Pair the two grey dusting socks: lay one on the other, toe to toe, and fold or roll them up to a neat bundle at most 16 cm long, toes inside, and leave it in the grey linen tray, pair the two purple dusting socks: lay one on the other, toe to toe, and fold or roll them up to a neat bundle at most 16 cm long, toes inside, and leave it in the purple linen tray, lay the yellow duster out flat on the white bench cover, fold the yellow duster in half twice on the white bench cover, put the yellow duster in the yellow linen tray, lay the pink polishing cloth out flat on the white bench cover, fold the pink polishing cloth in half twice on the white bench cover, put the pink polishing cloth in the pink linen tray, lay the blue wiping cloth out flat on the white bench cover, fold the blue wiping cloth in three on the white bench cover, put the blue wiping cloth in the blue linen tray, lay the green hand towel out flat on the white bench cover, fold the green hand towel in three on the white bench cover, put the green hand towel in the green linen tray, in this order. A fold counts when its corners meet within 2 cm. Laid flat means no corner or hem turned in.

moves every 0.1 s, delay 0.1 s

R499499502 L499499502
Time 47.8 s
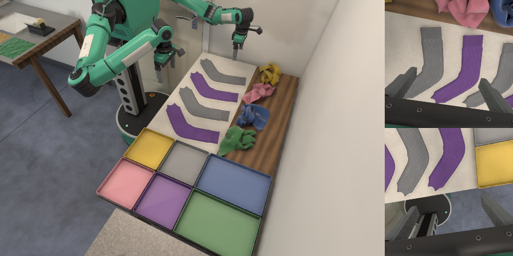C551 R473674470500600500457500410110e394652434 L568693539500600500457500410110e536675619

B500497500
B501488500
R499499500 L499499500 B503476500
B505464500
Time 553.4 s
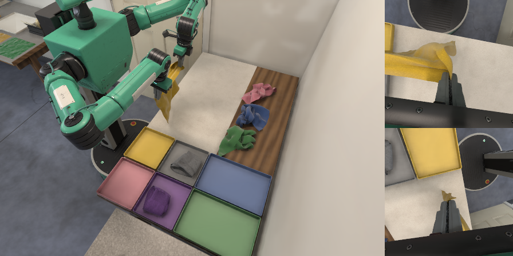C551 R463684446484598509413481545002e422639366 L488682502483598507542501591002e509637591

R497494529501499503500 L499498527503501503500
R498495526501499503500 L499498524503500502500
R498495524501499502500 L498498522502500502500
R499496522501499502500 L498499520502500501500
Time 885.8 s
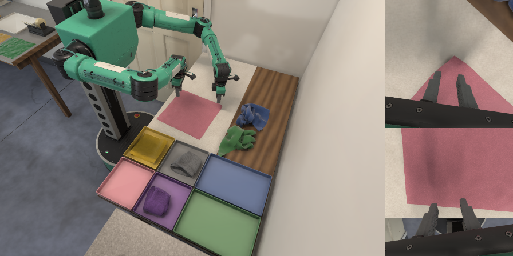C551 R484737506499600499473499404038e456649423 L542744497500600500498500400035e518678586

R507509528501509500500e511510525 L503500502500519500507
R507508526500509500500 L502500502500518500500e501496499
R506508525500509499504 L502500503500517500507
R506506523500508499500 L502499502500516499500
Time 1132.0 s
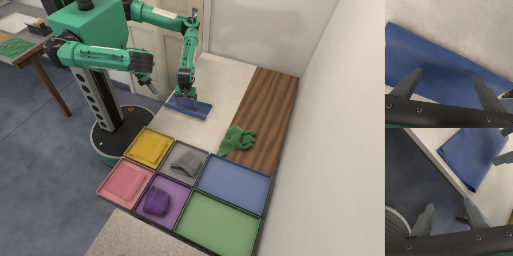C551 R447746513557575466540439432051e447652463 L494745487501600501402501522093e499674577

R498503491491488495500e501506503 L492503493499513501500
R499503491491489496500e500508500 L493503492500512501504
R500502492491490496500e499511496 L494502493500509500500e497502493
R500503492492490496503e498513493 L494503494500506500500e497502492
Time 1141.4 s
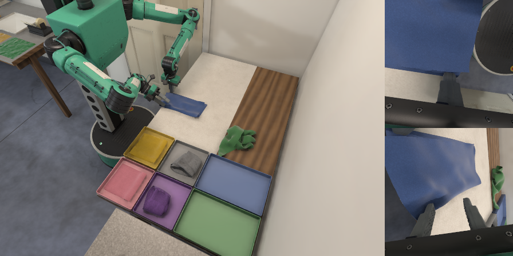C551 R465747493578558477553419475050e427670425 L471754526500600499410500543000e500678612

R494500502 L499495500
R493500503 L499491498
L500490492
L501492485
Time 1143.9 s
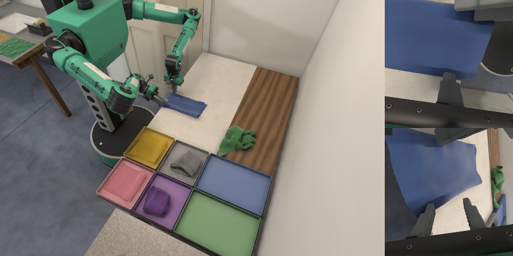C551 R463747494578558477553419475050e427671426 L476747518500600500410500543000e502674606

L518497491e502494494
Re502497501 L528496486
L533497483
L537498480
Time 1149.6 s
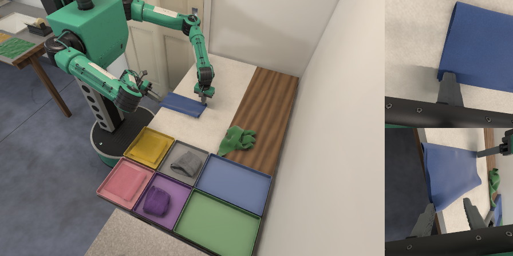C551 R453747504581554476549416477050e432680437 L518749498500600499410500543000e501674589

R493507505 L463491517e503494518
R497502502 L461493519
L459496519
L457499519
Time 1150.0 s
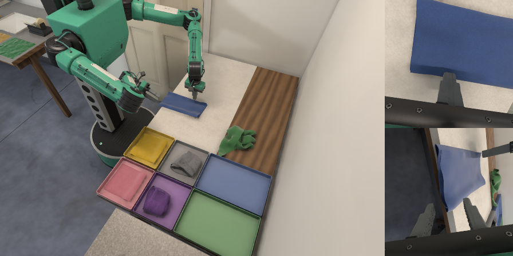C551 R450749506581553476548415477050e433683439 L505746504500600499410501543000e502672596

L456501519
L457502519e499502511
L460503517
R499500500 L464504515
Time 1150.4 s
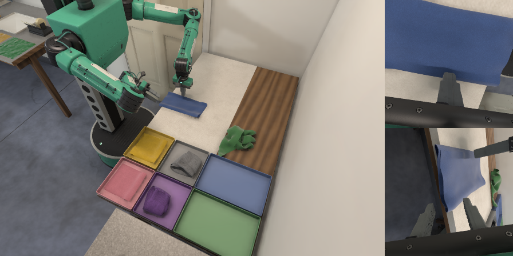C551 R451749506581553476548415477050e432683439 L488746512500600499410500543000e502673602

L470504513
L477503511
L486501506
hold
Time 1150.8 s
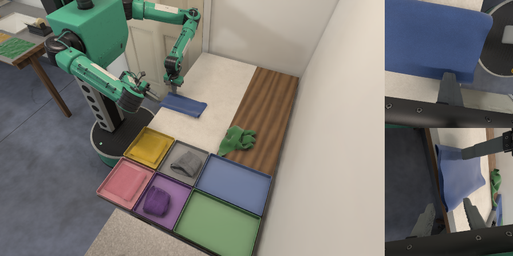C551 R451749506581553476548415477050e432683439 L475748517500600499410500543000e502675605

hold
hold
L494506496
L490512493
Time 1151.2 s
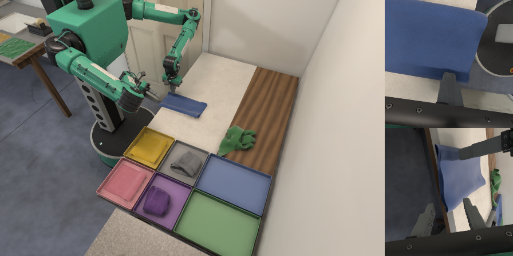C551 R451749506581553476548415477050e432683439 L474748518500600500410500543000e501676604

L492513494
L497511497
L499507499
L499504500
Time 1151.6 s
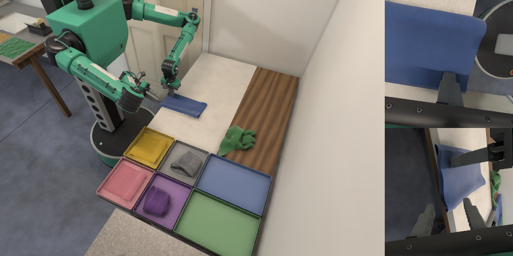C551 R451749505581553476548415477050e432683439 L471753516500600500410500543000e501679602

L500501502
L501500503
L501499505
L501499505
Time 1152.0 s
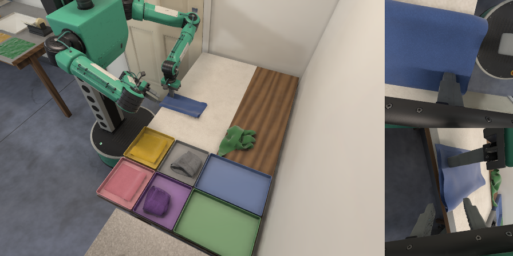C551 R451749506581553476548415477050e432683439 L472754516500600500410500543000e501679603

L501499506
L502500506
L502500505
L500499504
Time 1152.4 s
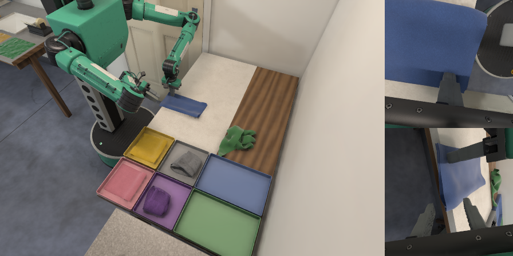C551 R451749506581553476548415477050e432683439 L472754518500600499410500543000e501679605

L499496502e502495500
L499491501
L498485500
L498481500
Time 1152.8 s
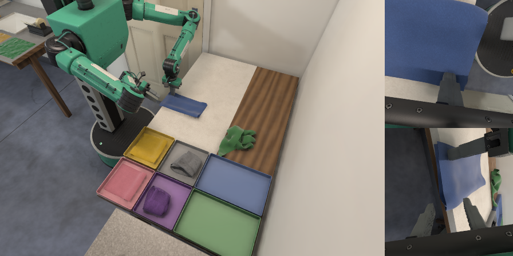C551 R451749506581553476548415477050e432683439 L473753520500600500410500543000e501677606

L498487500
L499494500
hold
hold
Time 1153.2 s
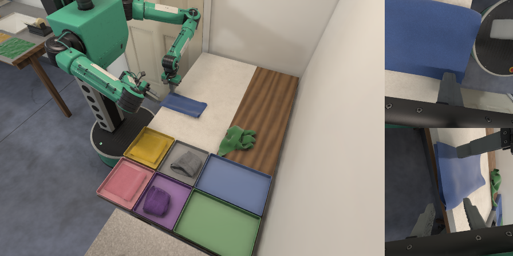C551 R451749506581553476548415477050e433683439 L472748520500600500410500543000e502675606

L497498501498500496514
L495496503496501492512
R498499500 L493495504494501490500
L493495504493501489504
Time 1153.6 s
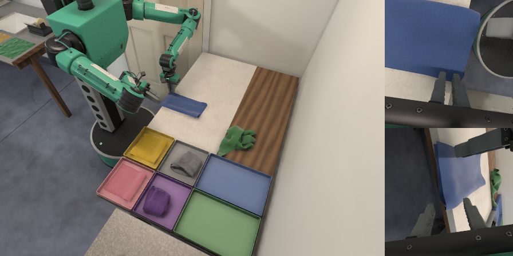C551 R451749506581553476548415477050e433683439 L471746520509599494410510543012e502674607

R499500500 L493497504493500489500
R499501500 L493497504493501488505
L492497504492501487500
R499500501 L491497505492501487505
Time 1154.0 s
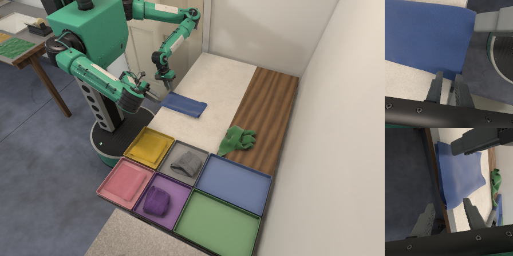C551 R450750506581553476548415477050e432684439 L469745522523596485414527543021e501675609

L490499505492501486500
L490501505492501486505
R498500500 L491501505492501486500e497512497
L492501505491501486505e497512496
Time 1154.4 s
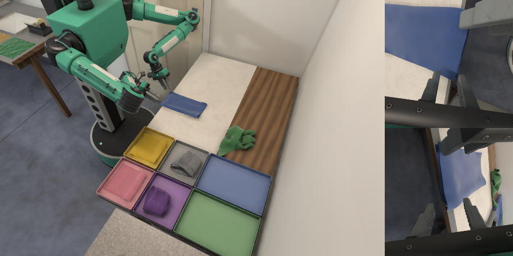C551 R450750506581553476548415477050e432684439 L465746524543586472423551538031e500681608

L492503505491501486500
R499500500 L492505505492501487504
L492505504492501487500
R499500501 L493505504493501487505
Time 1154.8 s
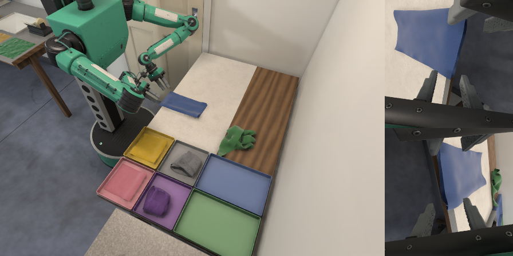C551 R450750506581553476548415477050e432684439 L462747526556574463434567533040e499686607

L494505504493501488500
L495504503493500489505
L494504502493500490500e491519500
R499501500 L495505501494501490500e489522507
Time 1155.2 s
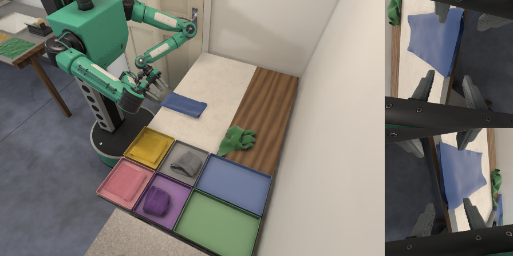C551 R450750506581553476548415477050e433684439 L460749528567559456446580525050e496694605

R503506498498500497500 L501510500496501492500e488522514
R508512496497500495500e496512500 L507514497497500493500e488520516
R511514494497500494500e490518495 L512514495497500493500e489517516
R512512493497500493500e486520491 L513512494497500493500e490514515
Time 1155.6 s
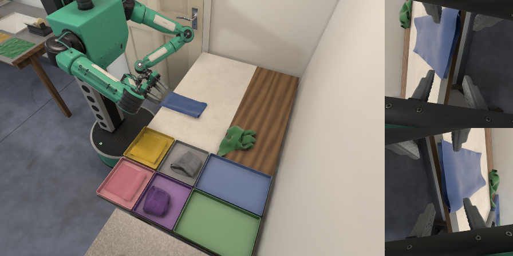C551 R453754505584547474543412480050e431689439 L462755527574547452457588520050e490705611

R513507493497500494500e485517489 L514507493497500494500e494507509
R515503493498500495500e486512487 L513503492498500495500
R515500492e486509485 L514499493
R513498493e485507485 L513497493
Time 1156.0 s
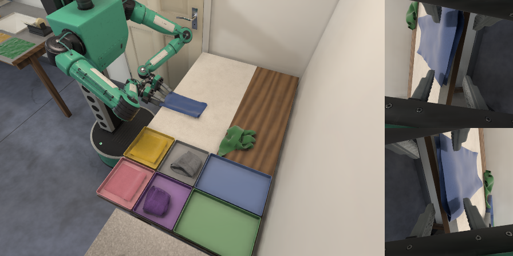C551 R459757502587541472537409482050e426694436 L468757524577541451463591518050e488707613

R507493496e488504488 L508493496499500500500
R502488499e491502491 L502489499
R499486501e493502492 L499486501
R498485501e494501493 L499484501
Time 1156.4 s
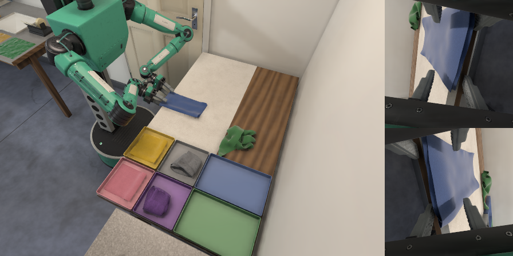C551 R462753501587541473537409482050e421696431 L471754523577540450463591517050e490704613

R498486500e494502494 L499486500
R499488500e494503494 L498488500
R499493500e495502496 L498493500
hold
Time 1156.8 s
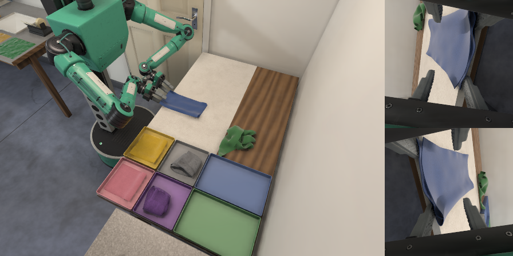C551 R461749501587541473537409482050e419697428 L470749523577540450463591517050e491702613

hold
hold
R499499500
R499499500500500500489 L499499500500500500489
R498502501e496505499 L498501500
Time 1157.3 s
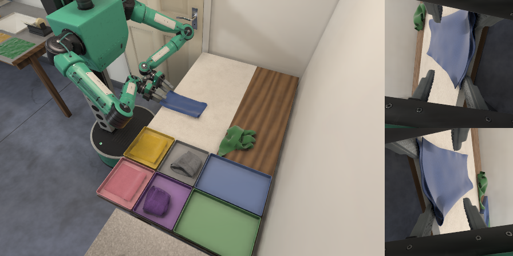C551 R461748501587541473537409482050e418697428 L470749523577540450463591517050e491702613

R497504501500500500481e493510499 L497504501500500500488
R496506501e490513498 L497505501
R496506501500500499490e491512499 L497505501500500500490
R496505501e494508500 L497505501
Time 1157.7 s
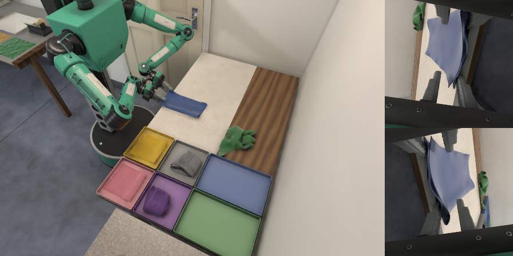C551 R461750501587541473537409482028e416701428 L470750523577540450463591517028e490703613

R497505501500500500492 L497505501500500500492
R498504501 L497504501
R498504502500500500497 L498504501500500500497
R498503502e495506500 L498503501
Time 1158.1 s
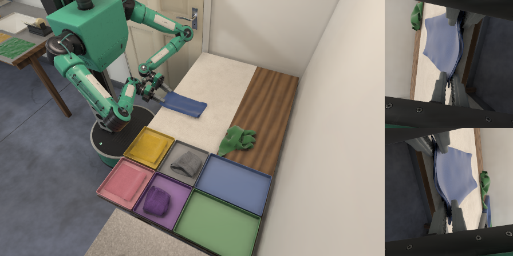C551 R460752502587541472537409482010e414703428 L469752523577540450463591517010e490704613

R498503501e493508499 L498502501
Re494505498 L498501500
hold
hold
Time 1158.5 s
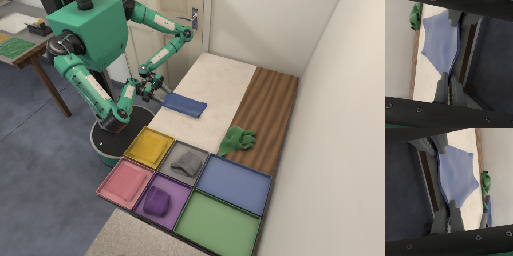C551 R459754502587540472537409482006e412706428 L469753523577540450463591517005e489705613

L499499500500500500495
L499499500
hold
hold
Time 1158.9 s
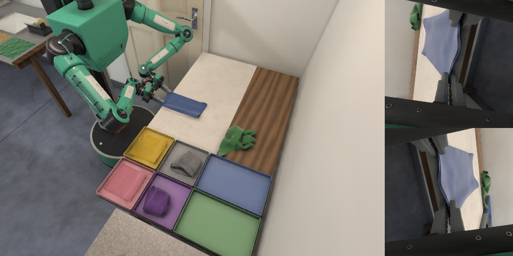C551 R459754502587540472537409482006e412706428 L469753523577540450463591517004e489705613

hold
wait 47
R500497500500500500508
R501495499500500500521
R502493499
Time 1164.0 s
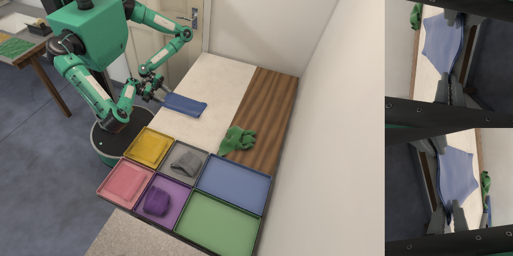C551 R460753502587540472537409482027e412705428 L469753523577540450463591517004e489705613

R501493499500500500513
R501492499
R502492499
hold
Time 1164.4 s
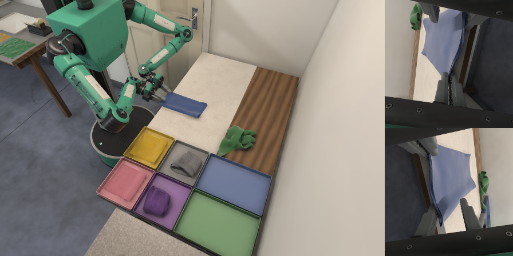C551 R461750501587540472537409483040e412704427 L469753523577540450463591517004e489705613

hold
R499499500
hold
L499500500501500500514
L499498500501500500510
L500495499500500500517
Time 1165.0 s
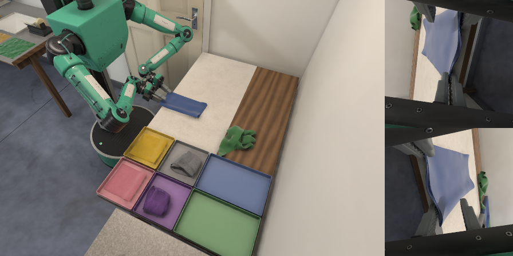C551 R461750501587540472537409482040e413704427 L469753523577540450463591517012e489705613

L502493499
L502492499500500500523
L502492499
L501493499
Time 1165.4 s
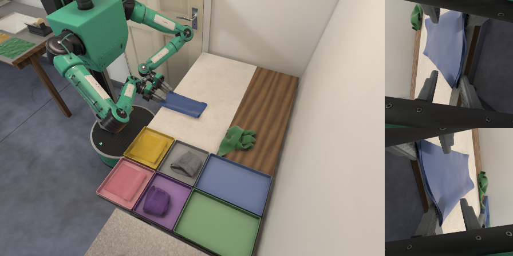C551 R461750501587540472537409482040e413704427 L469751523577541450463591517040e490704613

R496500501500500501500 L498497500500500500500
R492501503501500502500 L493500503501500502500
R488501505502500503500 L488501505501500503500
R486499506502500504500 L486499506502500504500e500501499
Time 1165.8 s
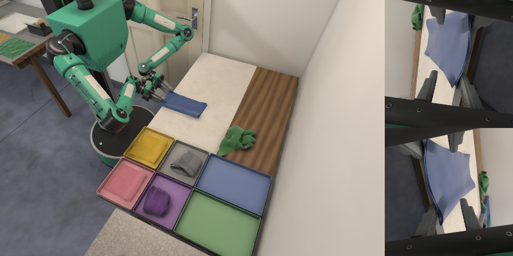C551 R460750502587542473538409482040e412704427 L469750523576542451462591518040e490703613

R485495506503500507500 L486495506503500507500
R487492505504500509500e500497497 L488490505504500509500
R490490501505503507500e499498497 L493487505502497509500
R491491497506507504500e496502498 L497485504500493507500
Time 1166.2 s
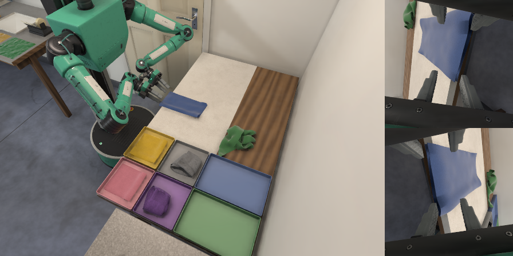C551 R454748504582552475548415477040e412705427 L463748526571552453452585522040e490703614

R492492494507509503500 L501483503499491507500
R492491494507510503500 L504483501499490507500
R492490493507511504500 L508483500498490507500
R491490494507511504500 L510484499498489508500
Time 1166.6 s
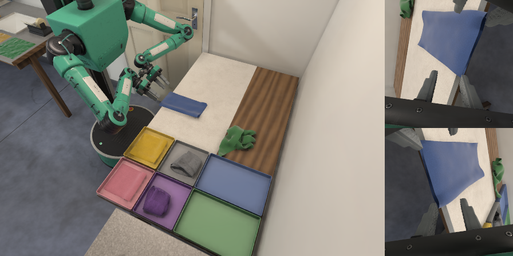C551 R451745502576558471548420465040e409707426 L464742527571558460442580515040e490703614

R491489493507511503500 L513485497498489508500
R492489492507512503500 L514487495498488508500
R494490492508511504500e495503498 L515489495498488508500e503496496
R496490493508510503500e518473494 L515490495498489508500
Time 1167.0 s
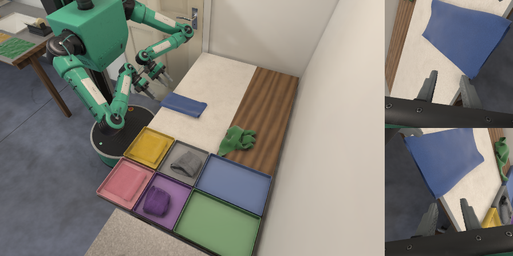C551 R447740499566567465545428447040e406710426 L470736526569567471430572501040e491702613

R499490493507511503500e527460493 L517491494498489508500
R504489494508513504500e519471496 L519493493498488509500
R507491498509514505500e509489500 L520494492497487509500
R510494503509513505500e507497505 L521494491497487509500
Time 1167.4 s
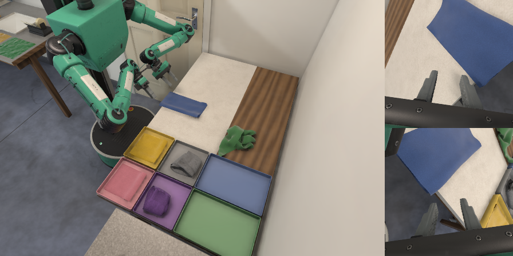C551 R448737496558573463539436434040e413700424 L477733523565574479424564488040e491701612

R513498506509513505500e508497507 L522495491498487509500
R513501508509514504500e510495507 L522497491498486510500
R513502509510514504500e511493507 L521499490497486510500
R513502510510514504500e511492507 L520500489497486510500
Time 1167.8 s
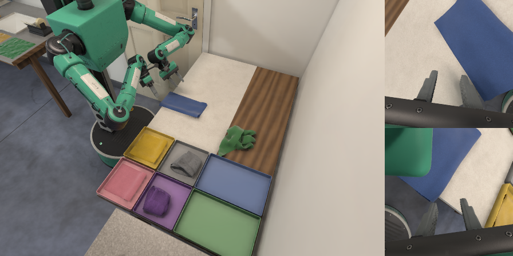C551 R453736498545582463528448419040e416698427 L486731519557582489420552471040e491702609

R513502510510514505500e511491506 L520501489497486510500
R512503510509514505500e511491506 L520501489498486510500e501499489
R512503510509514505500e510491506 L520502489498486510500e505492489
R511503511509513504500e509490505 L520502488497487510500e505490490
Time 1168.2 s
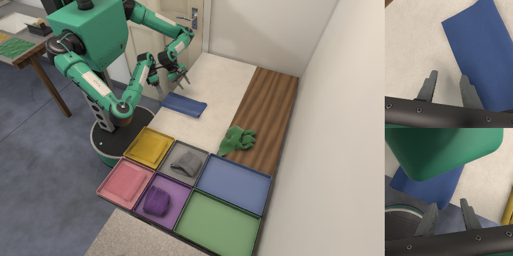C551 R459738503530590468511463408040e422694431 L496732514544590497421537450040e492701604

R510502512510513504500e509490504 L519503489497487509500e502497489
R510503512510513504500e508490504 L517504489497487509500e499502488
R511503511509513504500e508490504 L517506489498487509500
R510503511509512504500e506495504 L517507489498488509500
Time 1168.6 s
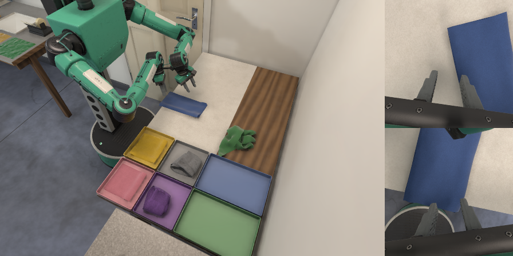C551 R464739508519595476495476403040e426690433 L504734509531595501428524434040e492701599

R509503511509512504500e502504505 L516508489498488509500
R509503511508512504500 L514507489497488509500
R509503511508512503500 L513507489497488508500
R508503511508511503500 L512507489498489508500
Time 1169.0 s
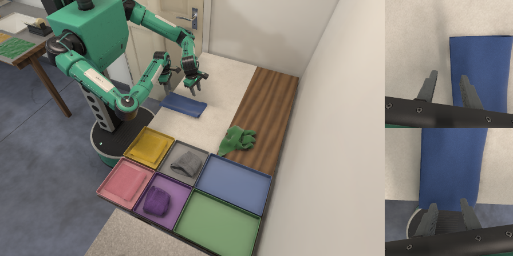C551 R468740512510598484481486403040e427691435 L511737505519598502437514423040e492702595

R509502510508510503500 L512507489498490507500
R508503509507510503500 L511506489498490507500
R508503509506510503500 L510507490498490507500
R507502509506509503500 L509507491498491506500
